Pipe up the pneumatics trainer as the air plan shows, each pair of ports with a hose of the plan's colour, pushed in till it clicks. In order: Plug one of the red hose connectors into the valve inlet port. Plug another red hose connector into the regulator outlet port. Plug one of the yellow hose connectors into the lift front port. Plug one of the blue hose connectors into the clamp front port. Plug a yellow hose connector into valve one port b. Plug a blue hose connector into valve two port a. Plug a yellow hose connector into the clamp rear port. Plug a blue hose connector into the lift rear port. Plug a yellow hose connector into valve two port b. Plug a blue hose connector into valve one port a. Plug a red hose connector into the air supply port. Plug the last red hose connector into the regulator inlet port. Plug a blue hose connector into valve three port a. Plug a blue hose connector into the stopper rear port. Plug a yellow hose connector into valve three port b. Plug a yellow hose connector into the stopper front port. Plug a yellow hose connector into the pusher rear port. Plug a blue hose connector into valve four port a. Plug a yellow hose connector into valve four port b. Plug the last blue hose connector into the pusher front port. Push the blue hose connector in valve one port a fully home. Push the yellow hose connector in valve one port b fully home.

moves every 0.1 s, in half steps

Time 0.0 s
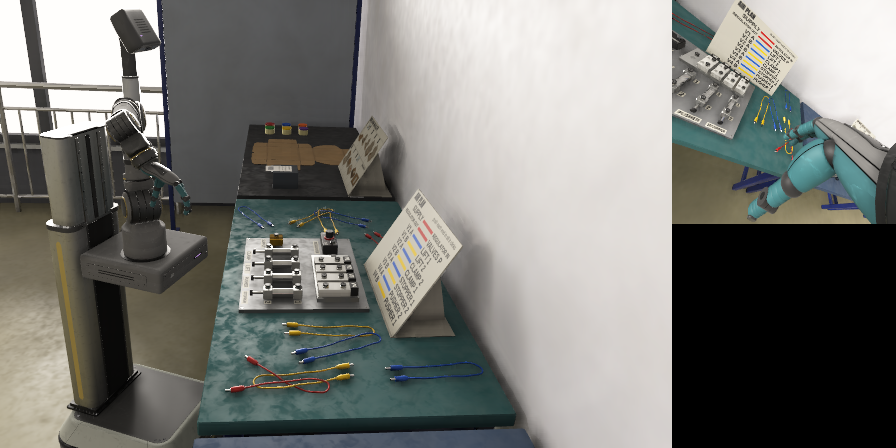C523 R406631575500600500595500470081t513490603i518589604m503589605e357596654

R502500499
R502496499
R502484499e500484500
R502466499e500466500
R501448497e500450500
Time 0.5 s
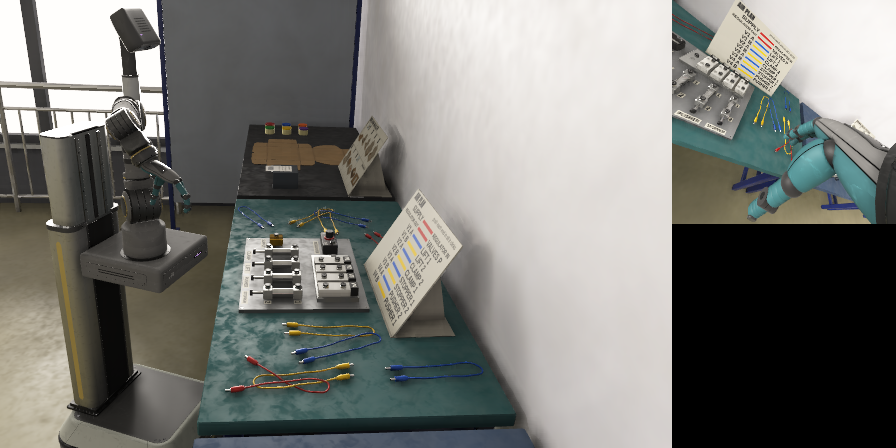C523 R406629576500600500595500470081t513490603i518589604m503589605e357594654

R501434497e501442497
R501430497e501440497
R502434499e500440500
R502438499e500440500
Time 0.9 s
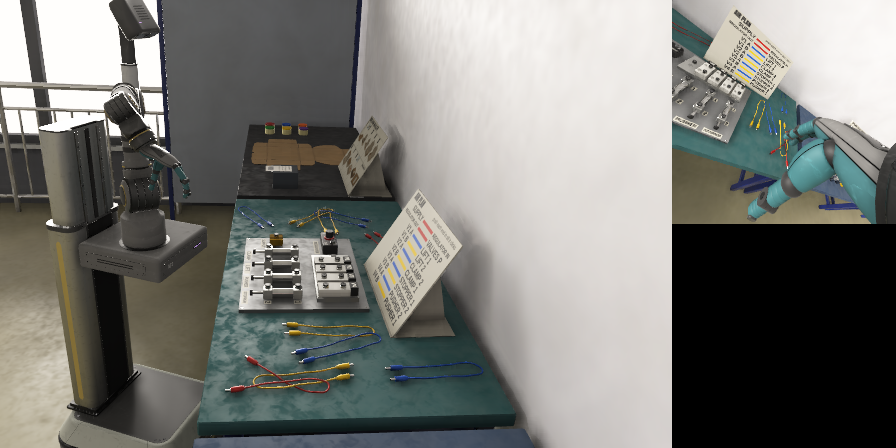C523 R406619575500600500595500470081t513490603i518589604m503589605e357585654

R500440500e500440500
R500440500e500440500
R502440499e500440500
R502446499e500440500
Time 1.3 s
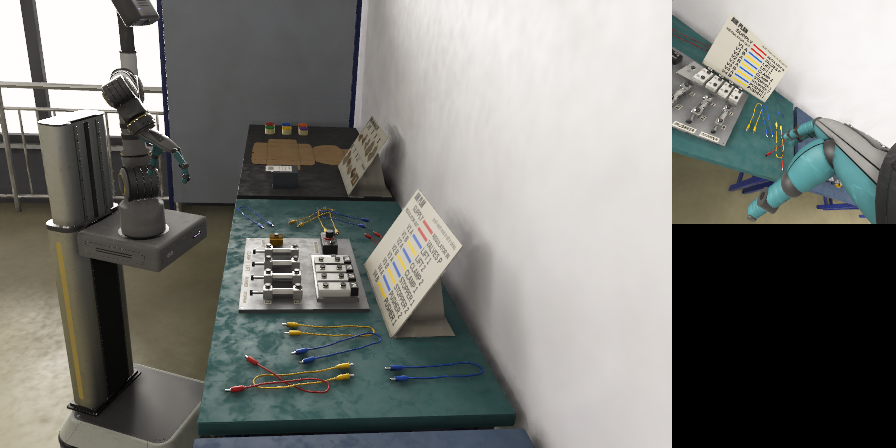C523 R406609576500600500595500470081t513490603i518589604m503589605e357576654

R502458499e499444503
R501474497e499460503
hold
hold
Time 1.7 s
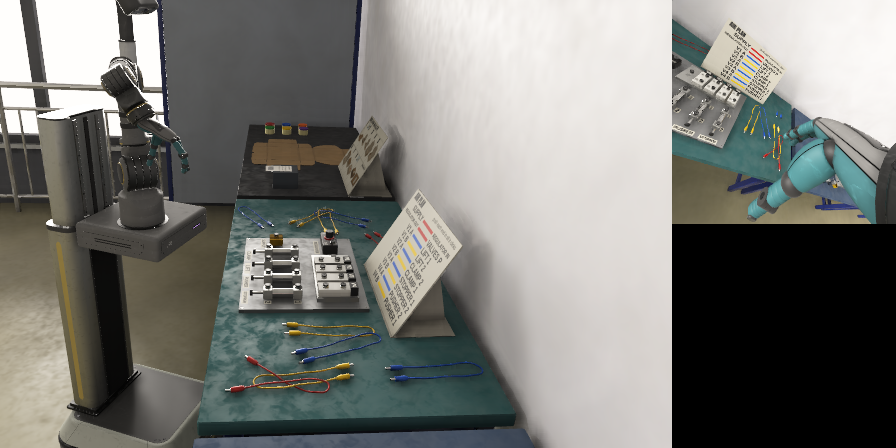C523 R406604575500600500595500470081t513490603i518589604m503589605e357569654

R502498499
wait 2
B503502504
B510508515
B520516532
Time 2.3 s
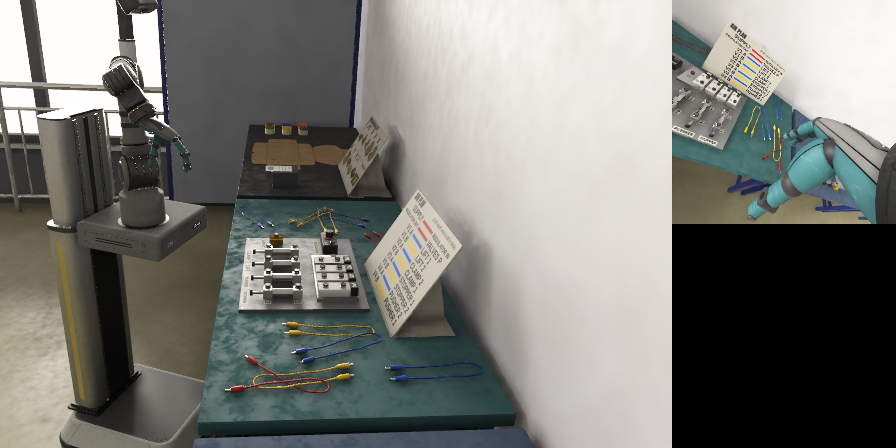C523 R408604577501600500596499472081t513490603i518589604m503589605e359569655

B530524549
B538531561
B543536570
B545538573
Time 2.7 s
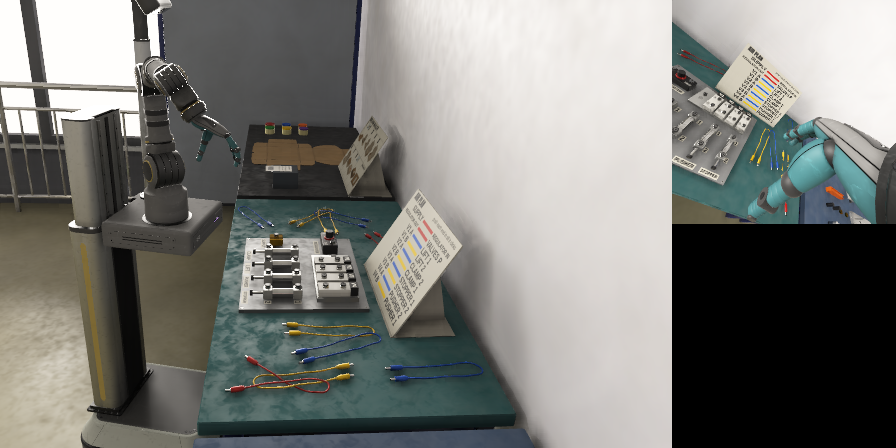C523 R438604595500600500599500487081t513490603i518589604m503589605e376569664

B544538572
B540534566
B534528555
B525520540
